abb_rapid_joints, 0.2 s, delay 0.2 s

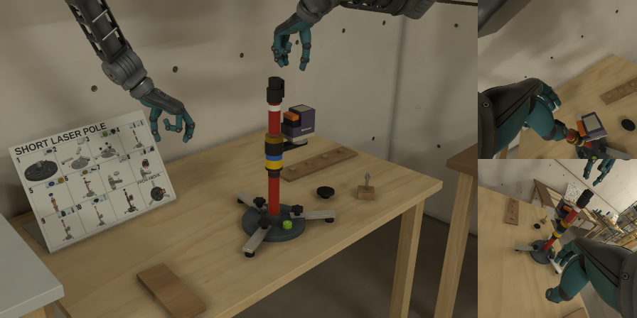R joints -26 96 -76 122 -100 -34 129, 29 -355 294, 0 0 -100, 62 78 0, 57, tips 15 11 124, 24 82 125, 7 83 125, -10 40 66. L joints 52 9 -84 110 90 -93 -75, 185 -75 466, 0 0 -100, 100 8 0, 46, tips 15 -16 124, 23 -77 125, 6 -78 125, -10 -40 66. Torso joints 635. Base. Camera 1109 -988 805, -71 56 -42, 63 78 -2
T_ROB_R: MoveAbsJ [-26.4,96.1,-75.8,122.1,-100.5,-33.7,129.1], vmax, fine, tool0;
T_ROB_R: g_MoveTo 56.5;
T_ROB_R: Set_thumb [14.6,11.0,124.1];
T_ROB_R: Set_index [23.5,82.4,125.0];
T_ROB_R: Set_middle [6.6,82.6,125.3];
T_ROB_R: Set_ring [-9.8,40.1,65.9];
T_ROB_L: MoveAbsJ [52.0,8.8,-84.1,109.9,90.4,-93.1,-75.3], vmax, fine, tool0;
T_ROB_L: g_MoveTo 46.0;
T_ROB_L: Set_thumb [15.0,-16.3,124.1];
T_ROB_L: Set_index [23.3,-76.8,125.1];
T_ROB_L: Set_middle [6.5,-77.7,125.3];
T_ROB_L: Set_ring [-9.9,-40.0,65.8];
Set_torso [635.2];
Set_base [0.0,0.0,0.0];

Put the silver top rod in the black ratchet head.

T_ROB_R: MoveAbsJ [-26.4,96.1,-75.8,122.1,-100.4,-33.7,129.0], vmax, fine, tool0;
T_ROB_R: g_MoveTo 56.6;
T_ROB_R: Set_thumb [14.4,10.4,124.1];
T_ROB_R: Set_index [23.5,82.5,125.0];
T_ROB_R: Set_ring [-9.8,40.4,65.7];
T_ROB_L: MoveAbsJ [48.8,23.0,-85.3,115.0,87.6,-90.4,-82.2], vmax, fine, tool0;
T_ROB_L: g_MoveTo 46.3;
T_ROB_L: Set_thumb [14.8,-16.4,124.1];
T_ROB_L: Set_index [23.1,-77.6,125.0];
T_ROB_L: Set_middle [6.5,-77.8,125.2];
T_ROB_L: Set_ring [-9.9,-40.7,65.1];
Set_base [0.0,-0.2,0.0];
